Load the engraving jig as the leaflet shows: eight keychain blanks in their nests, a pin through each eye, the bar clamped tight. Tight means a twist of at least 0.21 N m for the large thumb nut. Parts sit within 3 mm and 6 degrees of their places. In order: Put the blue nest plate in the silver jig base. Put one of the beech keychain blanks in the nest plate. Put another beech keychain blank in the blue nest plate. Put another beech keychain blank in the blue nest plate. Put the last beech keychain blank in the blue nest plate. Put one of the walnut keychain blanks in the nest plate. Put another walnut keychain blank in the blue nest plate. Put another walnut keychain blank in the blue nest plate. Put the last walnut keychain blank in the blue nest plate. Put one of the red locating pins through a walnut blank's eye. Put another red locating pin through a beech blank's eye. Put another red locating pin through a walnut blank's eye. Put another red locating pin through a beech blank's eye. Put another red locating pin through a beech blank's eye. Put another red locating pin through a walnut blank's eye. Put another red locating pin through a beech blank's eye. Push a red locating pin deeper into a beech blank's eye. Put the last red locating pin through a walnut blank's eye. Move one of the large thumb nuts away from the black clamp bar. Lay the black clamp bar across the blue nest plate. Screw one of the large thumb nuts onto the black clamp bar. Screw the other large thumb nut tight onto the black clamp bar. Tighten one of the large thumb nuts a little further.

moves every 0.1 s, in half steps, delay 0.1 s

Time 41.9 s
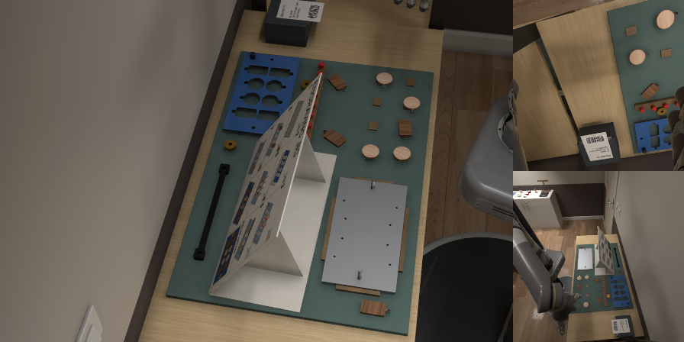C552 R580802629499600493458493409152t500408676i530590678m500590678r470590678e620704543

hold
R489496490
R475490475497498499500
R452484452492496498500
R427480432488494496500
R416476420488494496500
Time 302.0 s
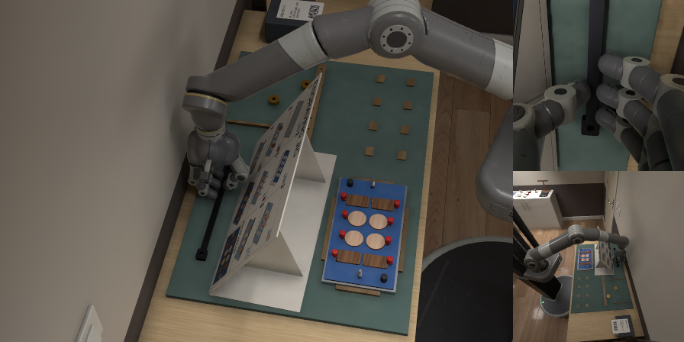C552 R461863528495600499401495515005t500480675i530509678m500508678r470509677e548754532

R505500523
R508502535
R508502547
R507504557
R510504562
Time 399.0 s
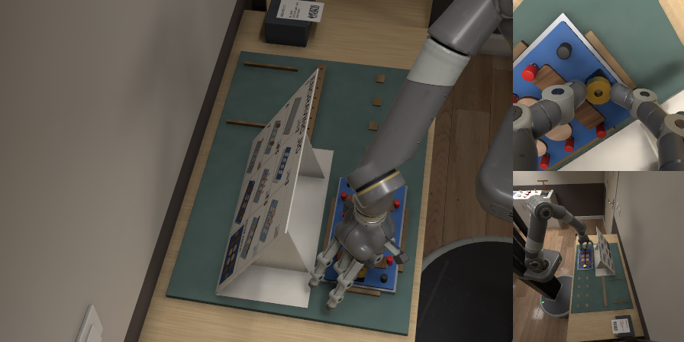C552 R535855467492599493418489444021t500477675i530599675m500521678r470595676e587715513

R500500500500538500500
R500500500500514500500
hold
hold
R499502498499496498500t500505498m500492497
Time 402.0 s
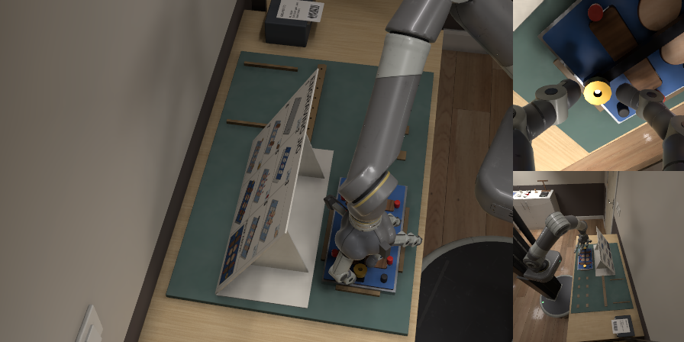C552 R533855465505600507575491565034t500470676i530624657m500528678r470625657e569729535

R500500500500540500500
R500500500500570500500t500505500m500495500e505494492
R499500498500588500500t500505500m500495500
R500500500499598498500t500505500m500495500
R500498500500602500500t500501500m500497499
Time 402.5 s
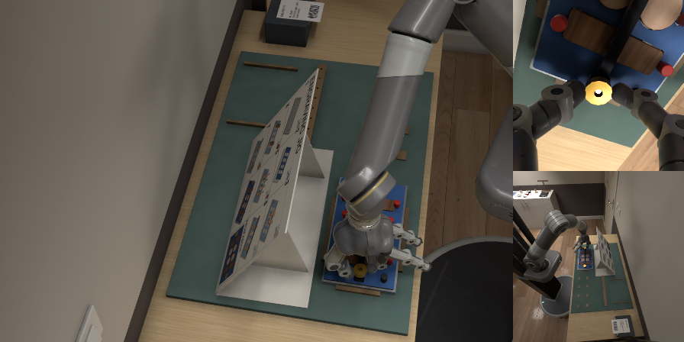C552 R533855465509600503599491513023t500476676i530625657m500522678r470625657e570727533

R502500499500604500500t500504498i500497503m500493497r500497503
R502500499500602500500t500507497i500493506m500488495r500493506
R503500501500602500500t500508497i500493506m500488496r500493506
R503498501500602500500t500509497i500492506m500488496r500492506
R503498501500602500500i500492506r500492506
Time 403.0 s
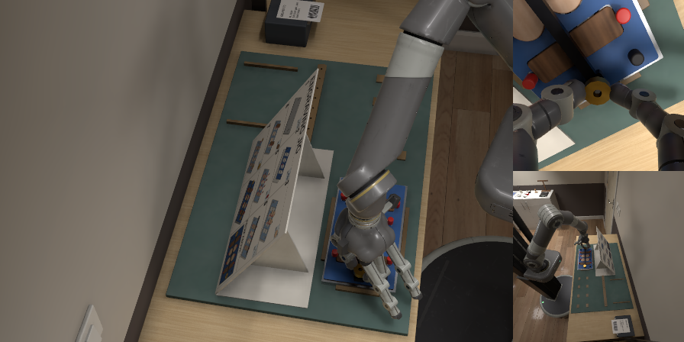C552 R533855467507600494564491423021t500476676i530618662m500520678r470619662e575722527

R502498499500602500500i500492506r500492506
R502498499500604500500i500492505r500492505
R502498499500602500500i500492505m500489496r500492505
R502498499500602500500i500492505r500492505
R502498499498602501500i500492505r500492505
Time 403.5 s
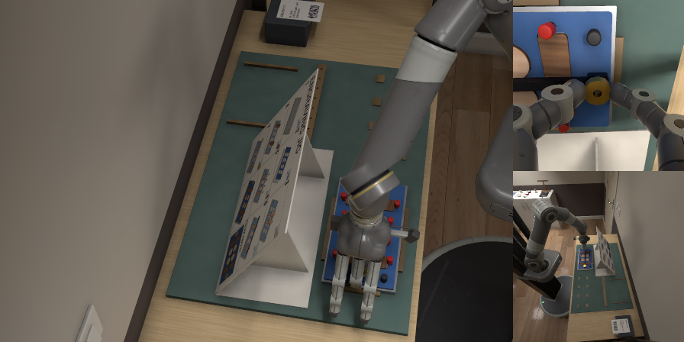C552 R534855467499600491470491405021t500476676i530606670m500520678r470606671e581718518

R502498499498602501500i500492504
R502498499500594500500
R502498499500574500500
R502498499500550500500i500497501
R501498497500524500500
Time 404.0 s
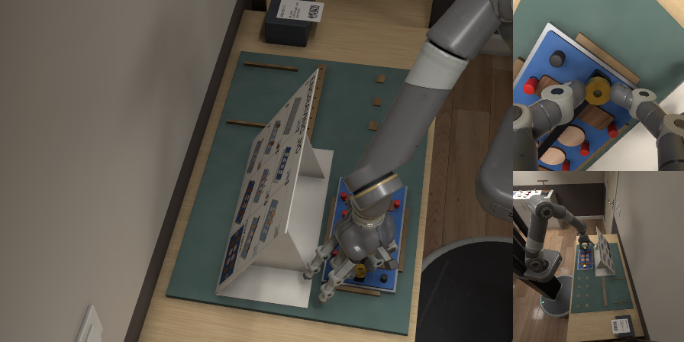C552 R535855467492600495409491460021t500476676i530597675m500520678r470600675e586716511

hold
hold
R500500500500500500500
hold
hold
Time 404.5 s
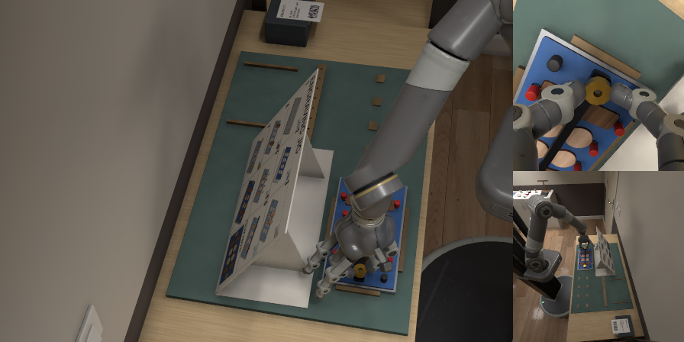C552 R535856467492600495406491467021t500476676i530595676m500520678r470599675e587716510

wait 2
R502498499500494500500t500504499m500495499
R501498497500484500500t500499500m500501500
R501498497500458500500t500498500m500501500
R500500500500430500500t500497500m500503500
R500500500500412500500t500496500m500504500
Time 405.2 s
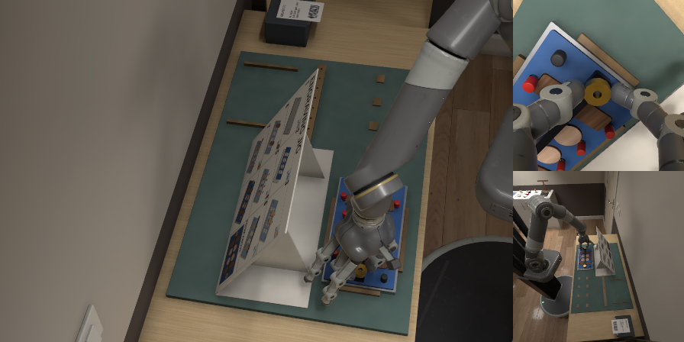C552 R535855466493600494417491445025t500474676i530595676m500522678r470599675e586716511

R500498500500402500500t500495500i500510495m500505500r500508495
R500498500500398500500i500519489m500504500r500514491
R501500502500398500500t500499500i500520488r500519487
R500502500500398500500i500518488r500515489
R500500500500398500500i500511492r500511491
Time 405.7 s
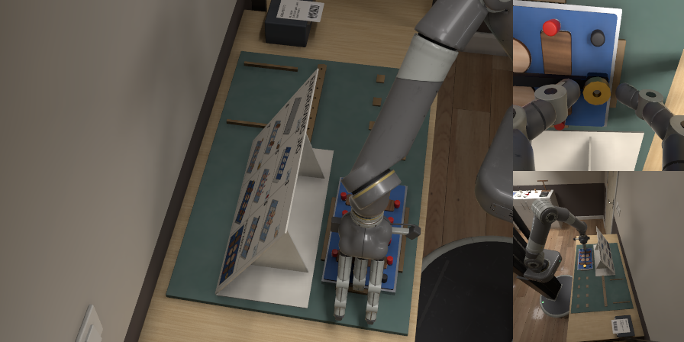C552 R534855467501600491498491400035t500469676i530614665m500527678r470615665e582718519

R501500502500398500500i500508494r500507495
R501500502500398500500
R500500500502398499500
R499500498502398499500i500501499
R500500500500398500500r500501499
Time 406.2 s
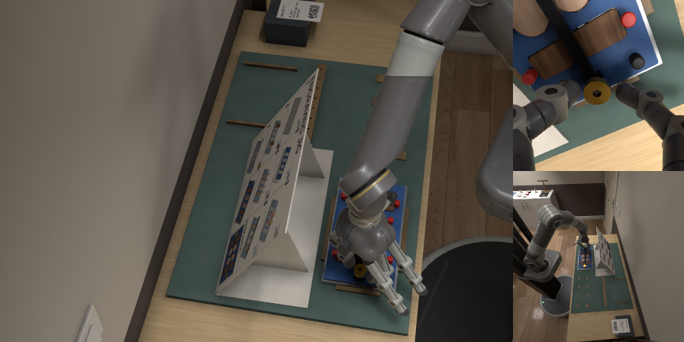C552 R533855466509600497583491445035t500470676i530624657m500528678r470623658e576722527

R501500502500398500500
R501500502500398500500
R500502500500398500500r500502498
R500502500500406500500
R500500500500426500500
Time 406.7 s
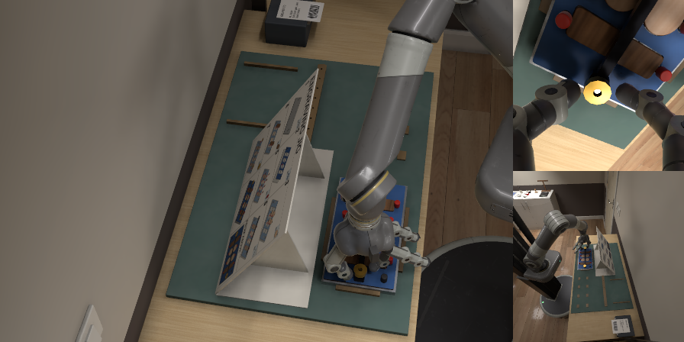C552 R533855465508600505591491539035t500470676i530625657m500528678r470623659e570727534

R500500500500450500500
R500500500500478500500
R500500500500496500500r500503497
hold
hold
R501498502500504500500t500506500m500495500r500502498
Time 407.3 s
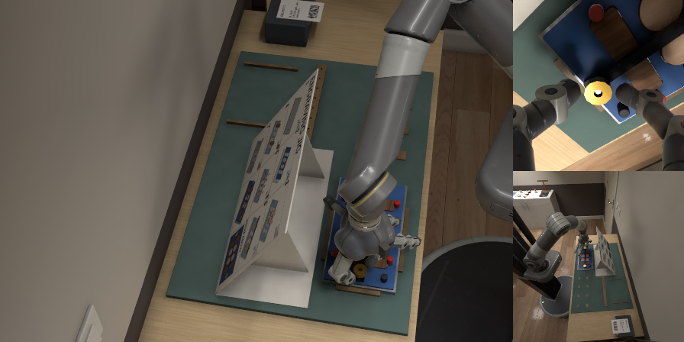C552 R533855465506600507575491566035t500470676i530625657m500528678r470623659e568729536

R501498502500512500500
R502500499500540500500t500506500m500495500
R502500499500570500500t500502500m500495500
R500500500500588500500t500500499m500495500
R500500500500598500500m500498500
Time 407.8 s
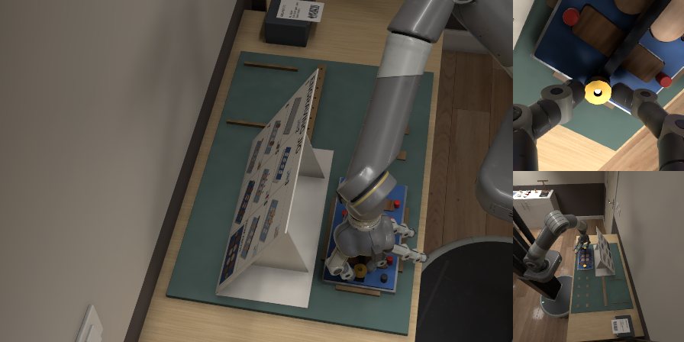C552 R533855465508600505591491540024t500475676i530625657m500522678r470622660e570727534

R500500500500602500500t500505498i500499501m500496498r500502498
R502500499500602500500t500509498i500495505m500491496r500499501
R500500500500602500500t500511497i500493506m500488495r500495504
R500500500500604500500i500492507r500492506
R502498499500604500500i500491507r500492506
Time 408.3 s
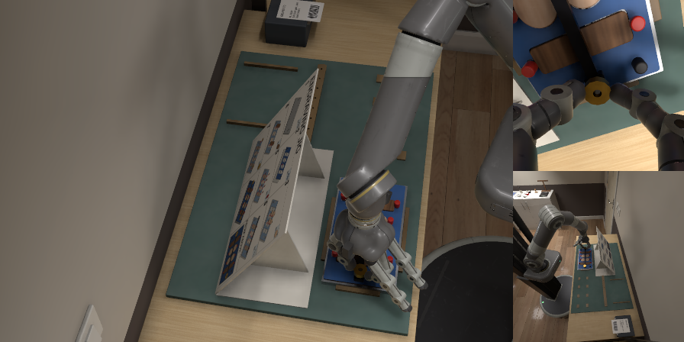C552 R533855466509600497584491446022t500475676i530620661m500521678r470619662e575723528

R503498501500602500500i500493505r500492506
R503498501500602500500i500494504r500492505
R502498499500602500500i500496503r500494504
R502498499500602500500i500495503
R502498499500602500500r500496502
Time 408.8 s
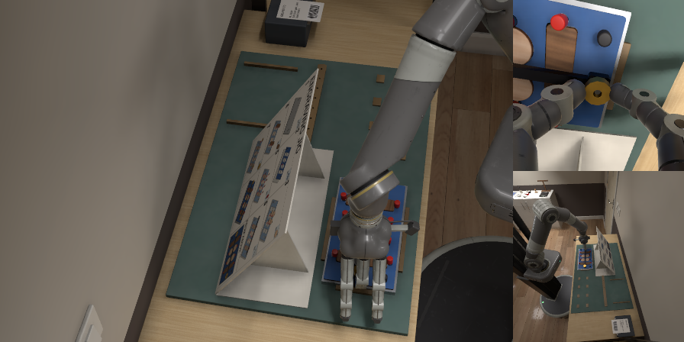C552 R534855467501600491489491401022t500475676i530609669m500520678r470606671e581718520

R502498499500602500500i500498501r500497501
R502498499498602501500i500497501r500497501
R502498499498594501500i500497502r500496502
R499498498500574500500i500496502r500494503
R499498498500550500500i500496502m500488496
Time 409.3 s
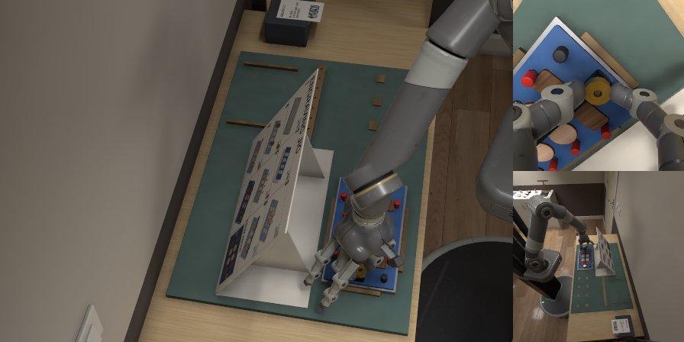C552 R535855467493600494413491451022t500476676i530603673m500521678r470601674e586716512

R501498497500524500500i500498501r500496502
Ri500498501r500497501
hold
hold
R499498498500494500500t500505499m500493498
R499498498500484500500t500501500i500501500m500499500r500501500
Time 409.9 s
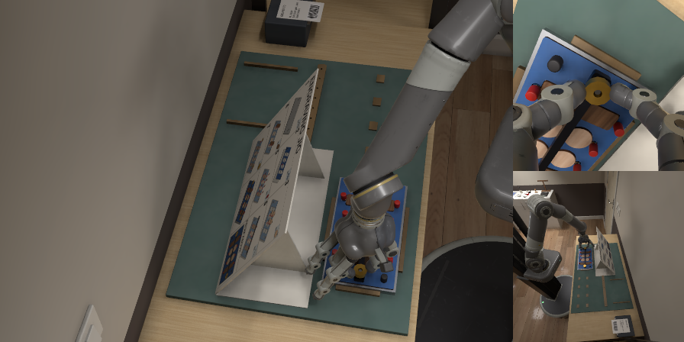C552 R535855466492600495406491467022t500476676i530599675m500521678r470595676e587715510

R501498497500458500500t500499500m500501500
R502498499500430500500t500498500m500503500
R500500500500410500500t500497500m500504500
R500500500500400500500t500495500i500504497m500505500r500505497
R500500500500398500500t500495499i500514491m500504500r500516491e477510535
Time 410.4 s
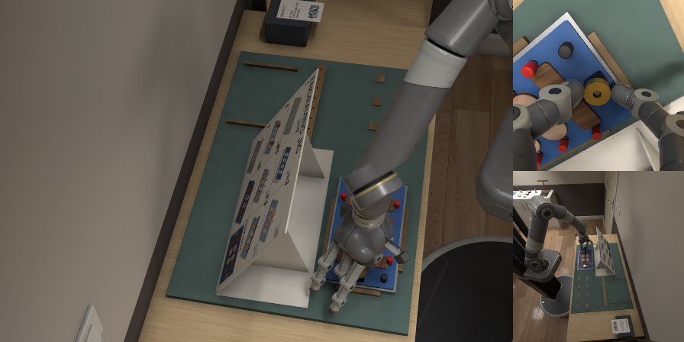C552 R535855466495600492434491425027t500473676i530600675m500523678r470596676e585716514

R501500502500398500500i500517489m500503500r500517490
R499500503500398500500t500499500i500517488r500516489
R500500500500398500500t500501500r500514489
R502500499500398500500i500506494r500511492
R500500500500398500500i500504496
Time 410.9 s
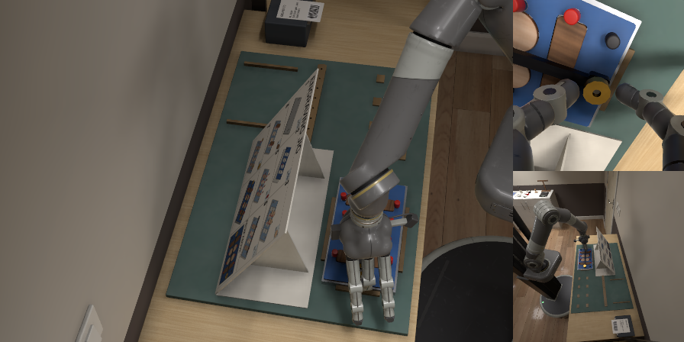C552 R534855467504600491527491404035t500469676i530620661m500528678r470617663e579719523

R498500501500398500500i500505496r500503497
R499500503500398500500i500505496r500501499
R499500503500398500500i500505496
R501500502500398500500
R500500500500398500500
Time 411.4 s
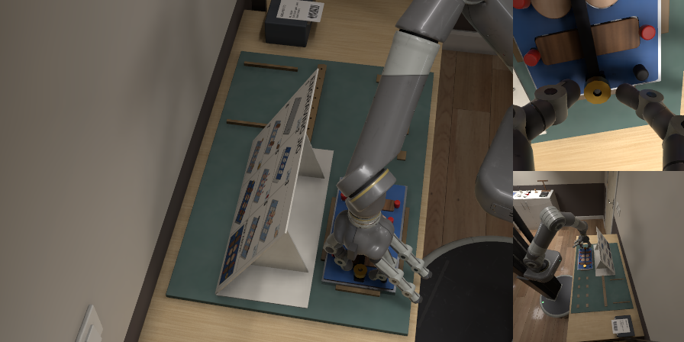C552 R533855466509600499595491472035t500470676i530624658m500528678r470625657e573724531

R500500500500398500500
R502500499500406500500e476528529
R500500500501426502500e476530529
R498500501501450502500
R500500500500476500500
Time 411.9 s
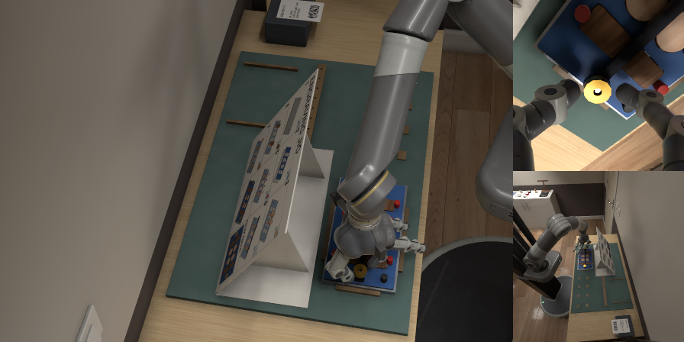C552 R533855465506600507581491558035t500470676i530625657m500528678r470625657e567731538

hold
R500500500
hold
R500500500500502500500t500505500m500495500
R500500500500506500500
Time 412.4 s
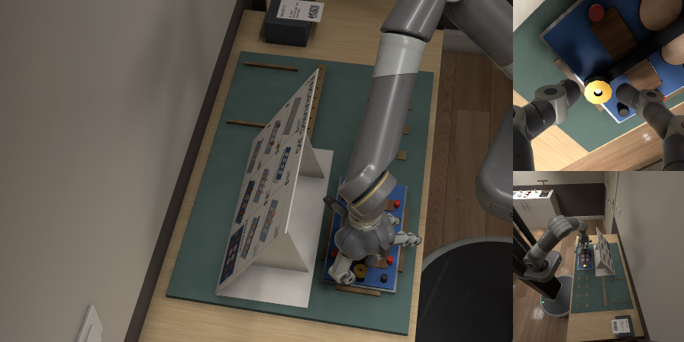C552 R533855465506600507575491566035t500470676i530625657m500528678r470625657e566731539

R500500500500520500500m500495500
R500500500500550500500t500504500m500495500
R502500499500576500500t500504500m500495500
R500500500500592500500t500504500m500499500
R500500500500600500500t500502499i500499501m500496498r500499501
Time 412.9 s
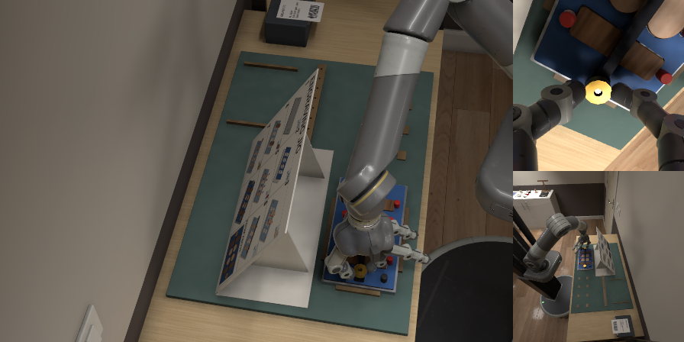C552 R533855465508600504596491526023t500475676i530625657m500522679r470625657e568730537

R500500500500602500500t500504498i500495505m500491496r500495504
R500500500500602500500t500507497i500493506m500486495r500493506
R500498500500602500500i500493506r500492506
R500498500500602500500i500492506r500492506
R500498500500602500500i500492506r500492506
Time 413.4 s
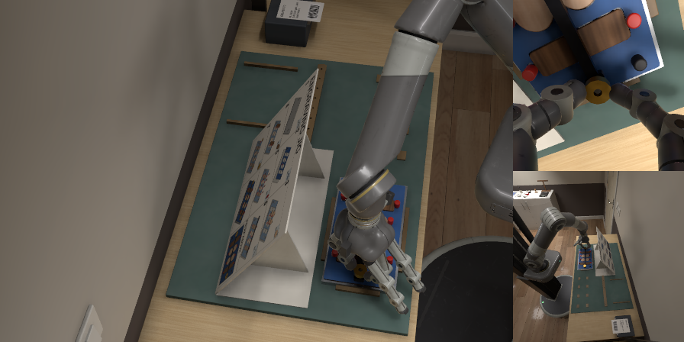C552 R533855466508600495574491433021t500476675i530618663m500521678r470617663e573724530

R501498502500604500500i500492506r500492505
R501498502500602500500i500492505r500492505
R502498499500602500500i500492505r500492505
R502498499500602500500i500494504r500492505
R502498499500602500500i500494504m500489496r500492505e519488477
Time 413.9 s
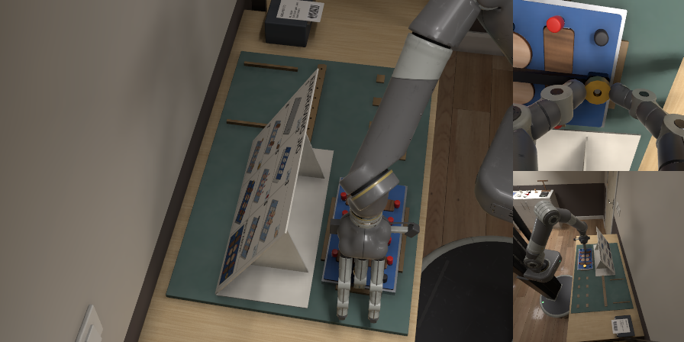C552 R534855467501600491483491402021t500475675i530606671m500520678r470605671e579719522

R502498499498602501500i500496502r500493504
R502500499500602500500i500499500
R502498499500590500500
R502498499500568500500i500498501
R502498499500542500500
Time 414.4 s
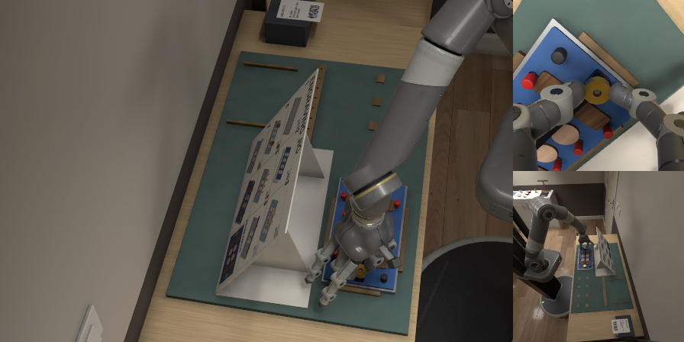C552 R535855467493600494412491454021t500475675i530602673m500520678r470597676e584717515

hold
hold
Ri500498501r500499500
R502498499500494500500t500504499i500499500m500495498
R501500497500486500500t500499500i500501500m500501500r500501500
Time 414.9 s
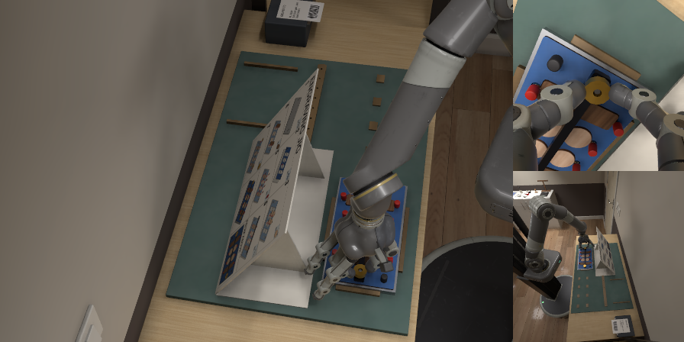C552 R535855466492600495406491466021t500475675i530599675m500520678r470596676e585716513

R501498497500460500500t500498500m500502500r500501500
R502498499500430500500t500497500m500503500
R500500500500410500500t500496500m500504500
R498500501500400500500i500499500
R498500501500398500500
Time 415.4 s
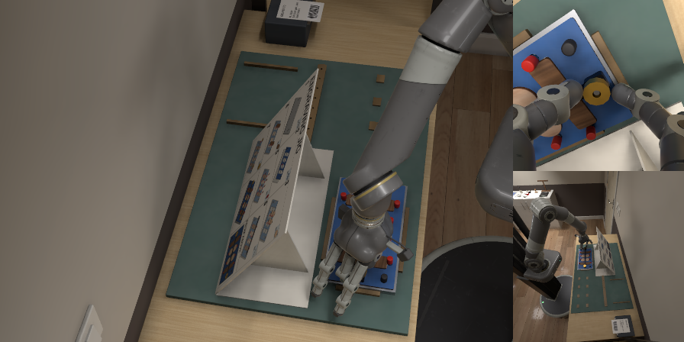C552 R535855466496600492442491419029t500471676i530600675m500524678r470597676e583717517

R501500502500398500500i500508495m500503500r500509495
R503500501500398500500i500514491r500515491
R500500500500398500500i500519487r500520487
R500502500500396500500i500514490r500517488
R500500500500396500500i500511491r500512490
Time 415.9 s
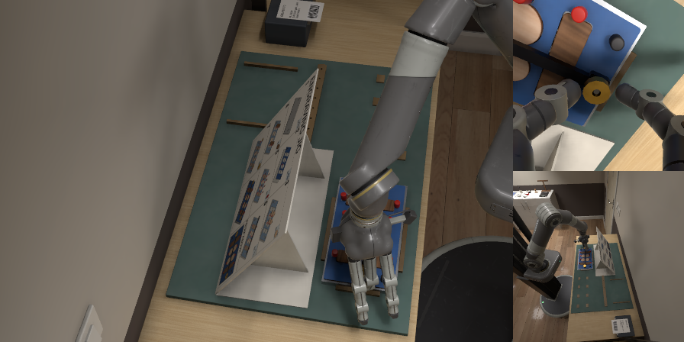C552 R534855467504600492527491404034t500470676i530612667m500527678r470611668e577721525

R500500500500398500500i500507494r500507494
R500500500500400500500e474524530
R498500501500398500500
R499500503500398500500r500501499
R503500501500398500500
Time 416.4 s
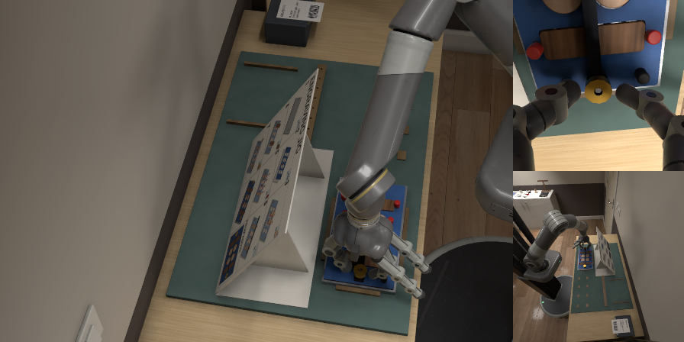C552 R533855466510600500598491481034t500470676i530624657m500528678r470624657e571726534

R502500499500398500500
R500500500501406502500e476528526
R500500500501426502500e476530529
R498500501500450500500
R500500500500476500500
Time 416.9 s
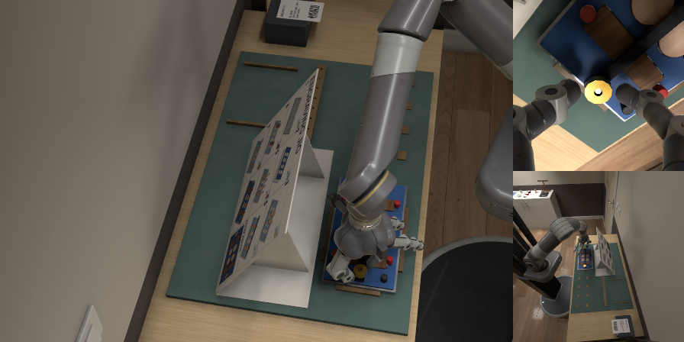C552 R533855465506600507579491561034t500470676i530624657m500528678r470625657e565733541

hold
hold
R500500500500506500500t500502500m500498500
R500500500500514500500t500505500m500496500
R502500499500540500500m500496500
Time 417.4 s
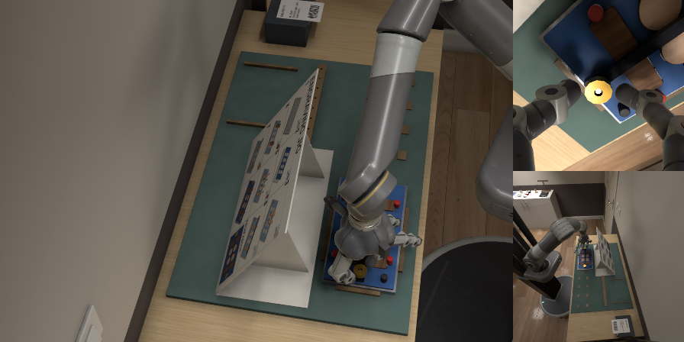C552 R533855465506600507577491564033t500471676i530624657m500527678r470625657e565734541

R503500501500568500500t500505500m500496500
R503500501502586499500t500505500m500496500e521474473
R500500500500596500500t500499500m500496500e526468465
R500500500500600500500t500501500m500500501
R501500502499602498500t500504499i500499501m500495499r500498501
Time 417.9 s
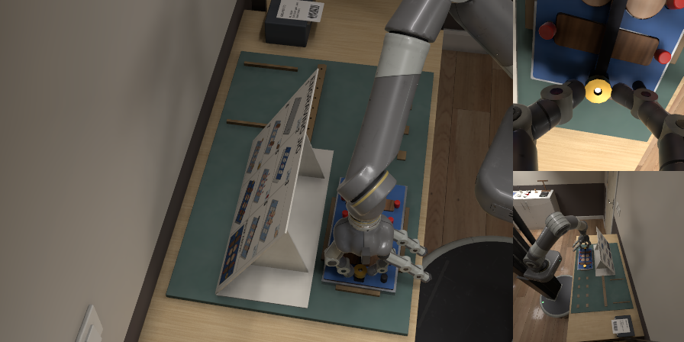C552 R533855465509600502599491494025t500474676i530624657m500522678r470625657e569729536

R501500502500602500500t500508498i500493506m500491497r500493506
R501498502500602500500t500510497m500488495r500493506
R502498499500602500500t500508497i500492506r500492506
R500498500500602500500t500510497i500492506m500488496r500492506
R500498500500602500500i500492506m500489496r500492505
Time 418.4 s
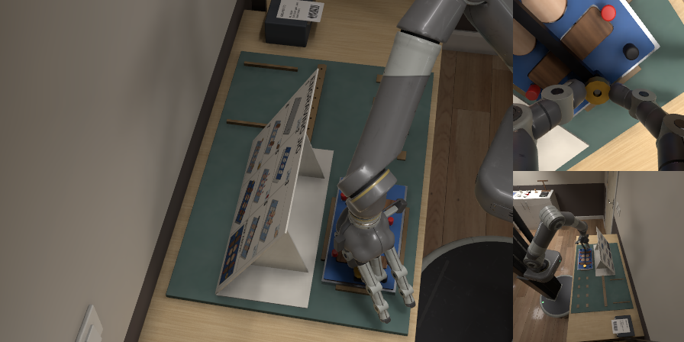C552 R533855467506600493549491413021t500476676i530616664m500520678r470616664e574723529

R502498499498602501500i500492505r500492505
R502498499498602501500i500492505r500492505
R502498499500604500500i500492505r500492505
R501498497500602500500i500492505r500492505
R499498498500602500500i500493504r500491504
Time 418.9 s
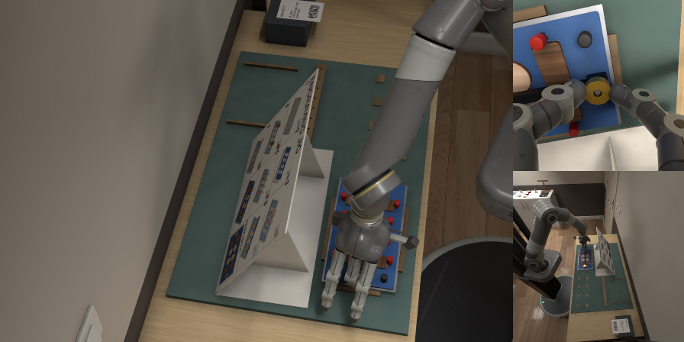C552 R534856467498600491462491408021t500476676i530605671m500520678r470605671e580718520

R500498500500596500500r500492504
R501498497500576500500
R501498497500552500500
R500498500500526500500i500498501
hold
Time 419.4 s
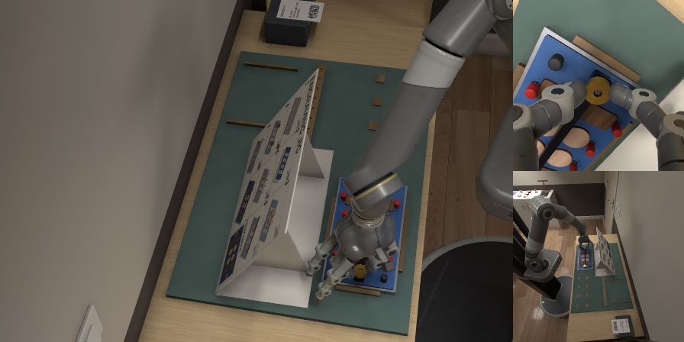C552 R535855466493600495407491465021t500476676i530599675m500520678r470595676e584716513

R501498497
hold
Rt500506498m500493498
R499498498500494500500t500501500m500498500
R499498498500482500500t500499500m500501500
R499498498500454500500t500498500m500502500
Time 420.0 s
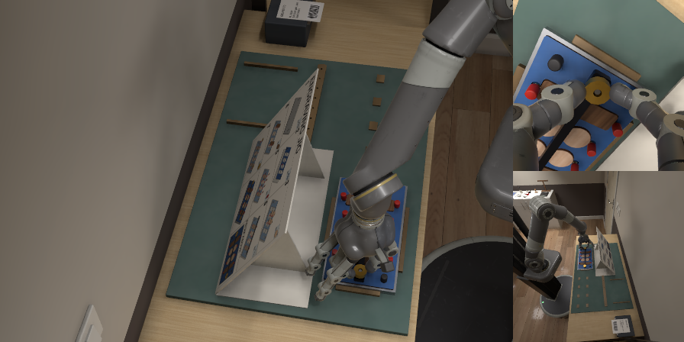C552 R535855466493600495408491463023t500475676i530597676m500521678r470595676e585716513

R500498500500426500500t500497499m500504499
R501500502500408500500t500496499i500504498m500506499r500504498
R501500502500400500500t500496499i500515491m500505500r500516491
R500500500500398500500t500497500i500517490r500517491
R500500500500398500500t500499500i500516489r500516490e475516539
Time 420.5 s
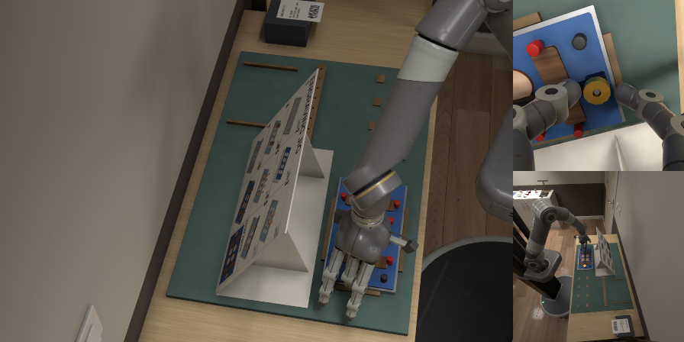C552 R534855467498600491462491408034t500470676i530606671m500527677r470604672e582718519

R501500502500398500500i500513490r500514490
R500500500500398500500i500510492r500512491
R500500500500396500500i500507494r500509493
R500502500500396500500
R500500500500398500500
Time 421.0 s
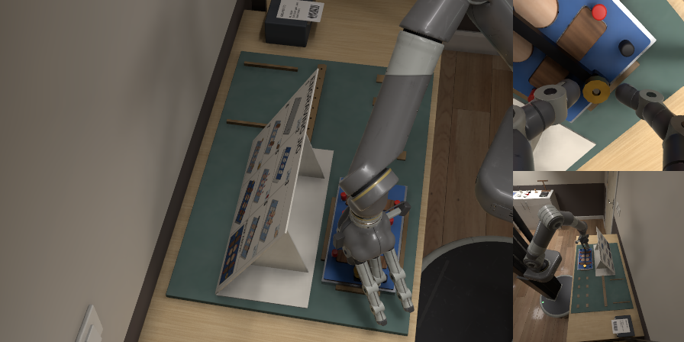C552 R533855467507600493558491419035t500469676i530623658m500527678r470624658e575722529

R500500500500398500500i500504496
R500500500502398499500
R500500500502398499500i500505496
R500500500500398500500
R503502501500398500500i500502498e479526527
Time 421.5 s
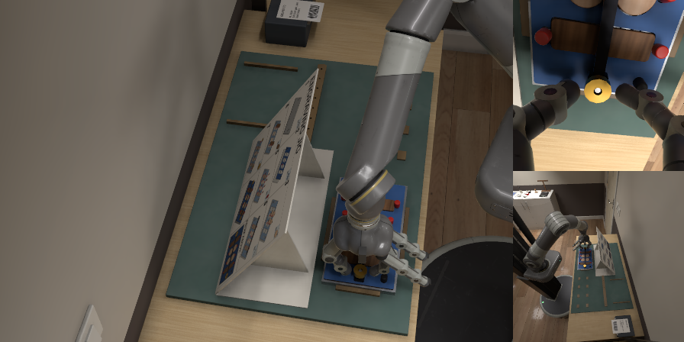C552 R533855465509600503599490506035t500469676i530624658m500527678r470625657e569728535

R501500502500410500500e474534535
R498500501500430500500
R500500500500456500500
R502500496500482500500
R500500500
